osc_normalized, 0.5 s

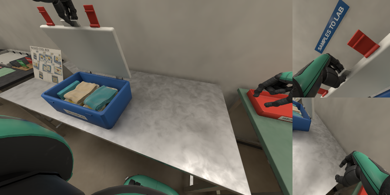R 480 -268 1091, 9 17 -98, 80 57 18, 14, tips 15 26 125, 15 68 126, 7 43 74, -10 40 66, -22 39 60. L 523 532 1293, 42 31 -85, -90 0 -44, 7, tips 15 -35 123, 21 -56 125, 4 -59 124, -13 -58 122, -28 -56 109. Base. Head 20 40. Camera 115 29 1344, 67 26 -70, 34 -94 -3

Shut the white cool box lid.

[0.000, 0.000, 0.000, 0.000, 0.000, 0.000, 0.70, 0.000, 0.000, 0.000, 0.000, 0.000, 0.000, 0.000, 0.000, 0.000, 0.000, 0.000, 0.000, 0.000, 0.000, 0.000, -0.304, -0.003, -0.089, -0.006, -0.123, -0.004, 0.99, -0.002, -0.009, -0.001, 0.000, 0.000, 0.000, 0.000, 0.007, 0.001, 0.005, 0.008, -0.001, -0.001, 0.007, 0.000, 0.000, 0.000, 0.000, 0.000, 0.000]
